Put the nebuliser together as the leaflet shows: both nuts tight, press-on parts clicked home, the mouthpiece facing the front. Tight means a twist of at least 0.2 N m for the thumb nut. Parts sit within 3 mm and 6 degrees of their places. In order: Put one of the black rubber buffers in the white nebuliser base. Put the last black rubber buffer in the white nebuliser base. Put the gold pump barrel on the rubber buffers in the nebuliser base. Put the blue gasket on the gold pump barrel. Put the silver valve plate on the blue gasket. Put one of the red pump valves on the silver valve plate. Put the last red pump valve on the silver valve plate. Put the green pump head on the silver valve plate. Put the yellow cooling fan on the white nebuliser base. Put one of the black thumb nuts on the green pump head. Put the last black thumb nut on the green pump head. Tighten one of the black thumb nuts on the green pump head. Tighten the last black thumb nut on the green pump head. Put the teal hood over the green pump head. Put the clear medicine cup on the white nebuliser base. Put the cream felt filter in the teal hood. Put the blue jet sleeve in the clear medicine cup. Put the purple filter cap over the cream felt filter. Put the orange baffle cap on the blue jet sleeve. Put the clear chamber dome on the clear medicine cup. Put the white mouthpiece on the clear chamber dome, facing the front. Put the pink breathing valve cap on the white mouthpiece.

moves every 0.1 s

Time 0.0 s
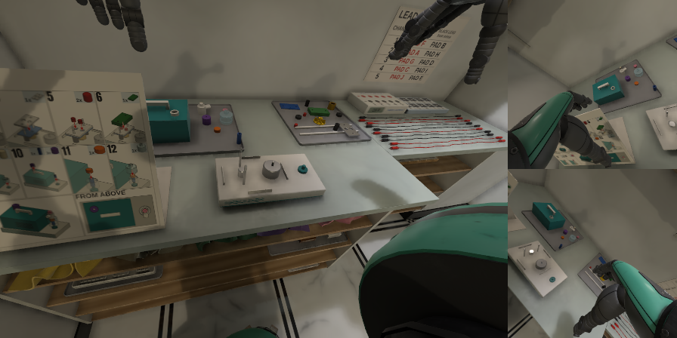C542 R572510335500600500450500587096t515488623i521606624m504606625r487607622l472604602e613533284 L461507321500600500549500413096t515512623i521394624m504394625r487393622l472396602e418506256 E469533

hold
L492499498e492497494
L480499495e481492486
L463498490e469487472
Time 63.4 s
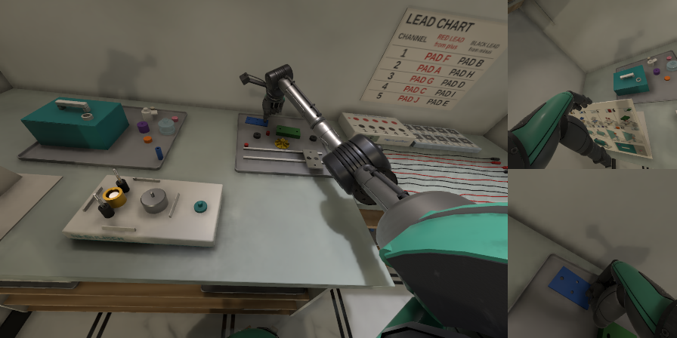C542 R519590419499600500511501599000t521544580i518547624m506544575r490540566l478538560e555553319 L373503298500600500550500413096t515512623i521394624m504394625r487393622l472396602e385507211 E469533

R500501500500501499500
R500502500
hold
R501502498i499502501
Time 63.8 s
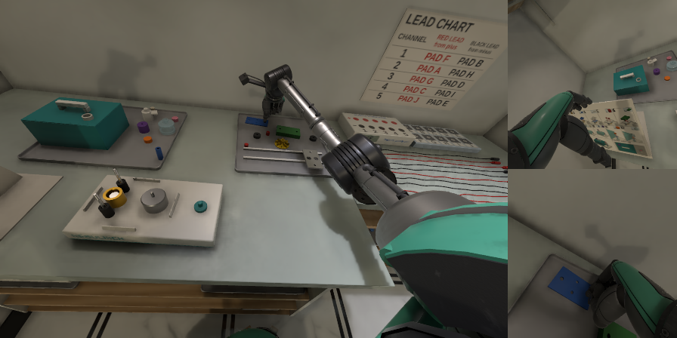C542 R519590419500600500512500599000t521544580i518546624m506544575r490540566l478538560e555553319 L373503298500600500550500413096t515512623i521394624m504394625r487393622l472396602e385507211 E469533

R501502496i499503501
R502503494
R503503494
R504503493
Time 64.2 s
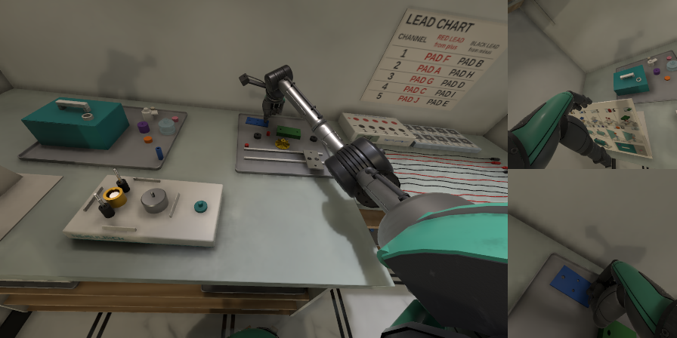C542 R520590417500600500512500599000t521544580i517550625m506544575r490540566l478538560e557554319 L373503298500600500550500413096t515512623i521394624m504394625r487393622l472396602e385507211 E469533

R504503493i500498499
R504503492
R504503491i500497499
R503502492i501496499
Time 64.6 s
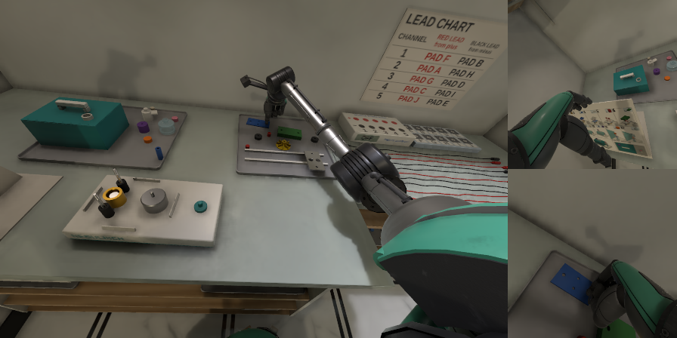C542 R521590414500600500512500599000t521544580i517549625m506544575r490540566l478538560e560556317 L373503298500600500550500413096t515512623i521394624m504394625r487393622l472396602e385507211 E469533

R503502493
R502502493i500498499
R502502493
R502501494
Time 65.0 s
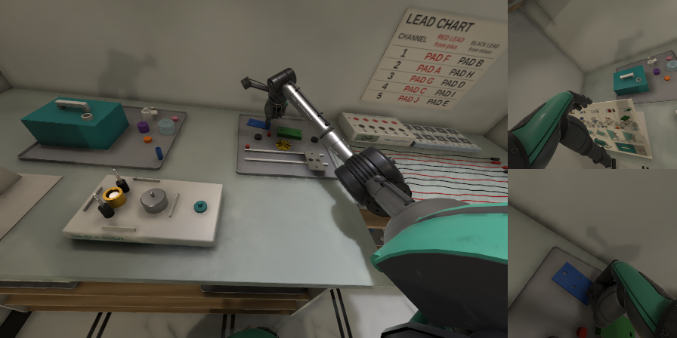C542 R522591411500600500512500599000t521544580i518546624m506544575r490540566l478538560e563558316 L373503298500600500550500413096t515512623i521394624m504394625r487393622l472396602e385507211 E469533

R502501495
hold
hold
hold
R496496501500504498500
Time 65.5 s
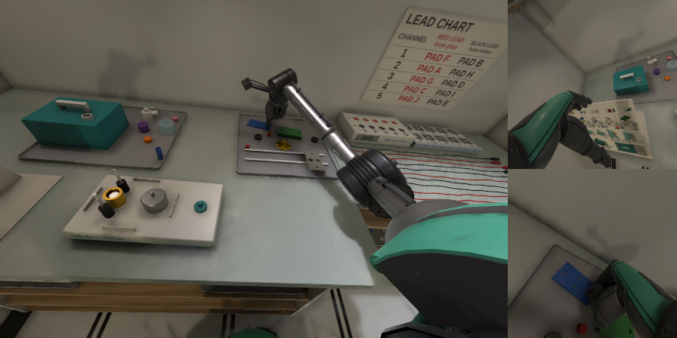C542 R522591411500600500512500599000t521544580i518546624m506544575r490540566l478538560e564558316 L373503298500600500550500413096t515512623i521394624m504394625r487393622l472396602e385507211 E469533

R491490502499510496500i499502501
R485488504498517494500
R484490505498521492500i500502501
R483492505498520492500
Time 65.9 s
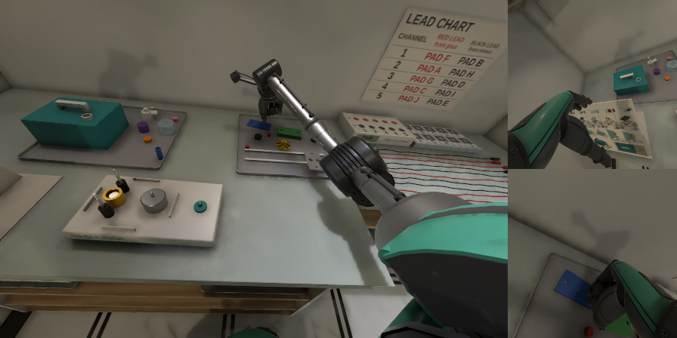C542 R517587412507600496532501595000t521544580i517547624m506544575r490540566l478538560e552553319 L374503298500600500550500413096t515512623i521394624m504394625r487393622l472396602e385507211 E469533

R485493504498517493500
R491495502499510496500i500501500
R497497501500504498500
hold
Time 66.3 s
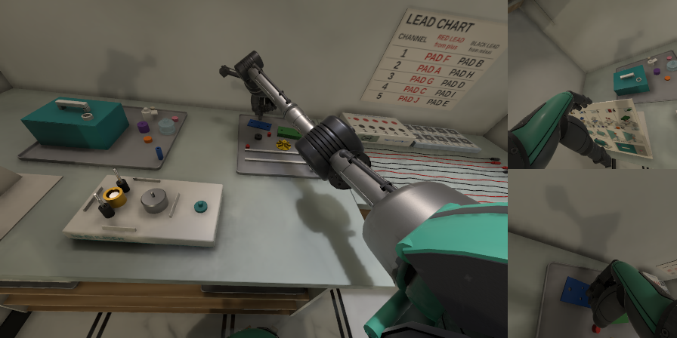C542 R514585413513599493547500588000t521544580i518547624m506544575r490540566l478538560e539546321 L373503298500600500550500413096t515512623i521394624m504394625r487393622l472396602e385507211 E469533

R500500500i500499500
hold
Rt500500508i499507502
Rt498493528i497527505
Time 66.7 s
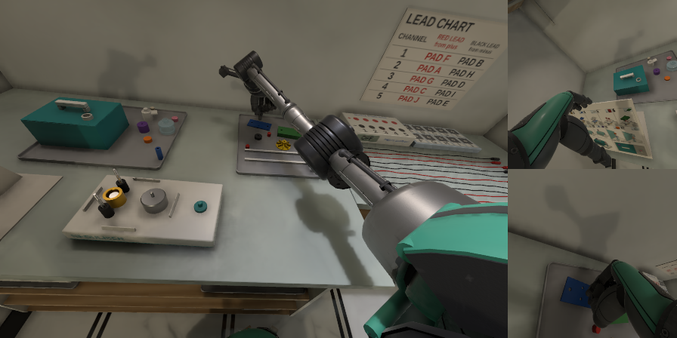C542 R513586413513599493547500588000t521544582i517548625m506544575r490540566l478538560e539546321 L373503298500600500550500413096t515512623i521394624m504394625r487393622l472396602e385507211 E469533

Rt495470542i497541503
Rt495451535i499549498l501501500
Rt496452516i500536495
Ri500522495
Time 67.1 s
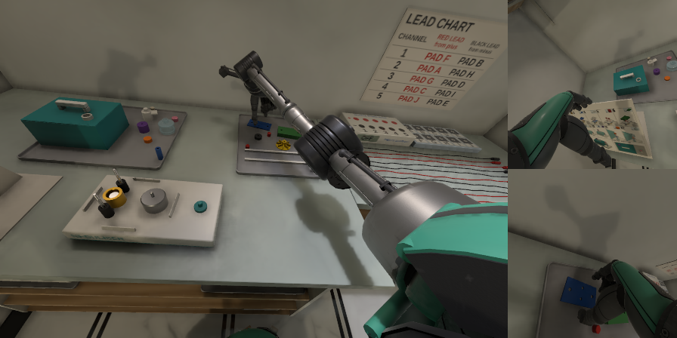C542 R513586413513599493547500588054t516501625i515596627m506544575r490540566l478539560e539546321 L373503298500600500550500413096t515512623i521394624m504394625r487393622l472396602e385507211 E469533

Rt499487498
Rt500495499
Ri500503499
Rt500499500
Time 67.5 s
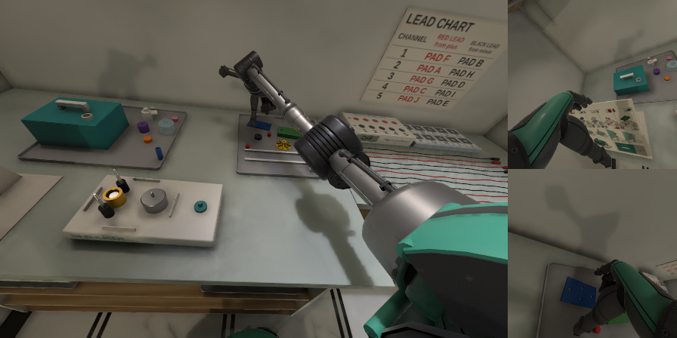C542 R513586413513599493547500588071t515488623i515604624m506544575r490540566l479539560e539546321 L373503298500600500550500413096t515512623i521394624m504394625r487393622l472396602e385507211 E469533

hold
hold
R500503500t500505502i500494502
R500507500t500511502i500489502
R500509500t500513501i500488501
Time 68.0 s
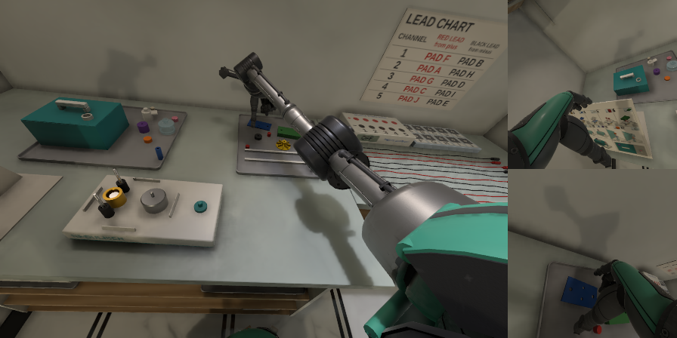C542 R513587413513599493547500588064t515493624i515600626m506544575r490540566l479539560e539546321 L373503298500600500550500413096t515512623i521394624m504394625r487393622l472396602e385507211 E469533

R500508500499500500500t500511500i500489498
R500505500t500509496i500491492
Rt500509490
R499500500t500505493i500496492
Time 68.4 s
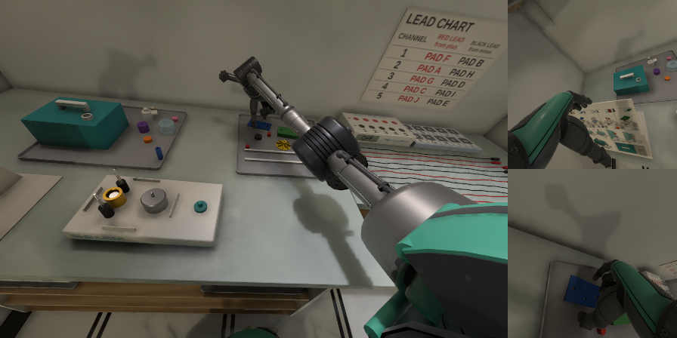C542 R513589413513599492547501588042t515507621i515585619m506544575r490540566l479539560e538546320 L373503298500600500550500413096t515512623i521394624m504394625r487393622l472396602e385507211 E469533

Rt500502495i500498495
R500500500t500501499i500499500l500500499
Rt500506498i500496500m500500498r500500498l500500498
Rt500502499i500498500m500500499r500500499l500500499
